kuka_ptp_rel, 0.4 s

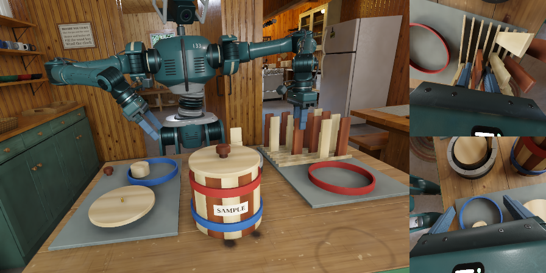R joints 86 53 -94 107 -72 58 137, 441 -118 171, 0 55 -84, 100 1 0, 110. L joints 107 69 -121 102 93 -74 -59, 431 381 134, 0 -1 -100, -100 -1 0, 28. Torso joints 480. Base. Camera 1155 -17 372, -95 7 -32, 10 99 -8

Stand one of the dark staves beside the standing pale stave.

L: PTP_REL {A1 -0.16, A2 -0.09, A3 -0.02, A4 -0.11, A5 -0.01, A6 0.12, A7 -0.04}
L: GRIP(0.0)
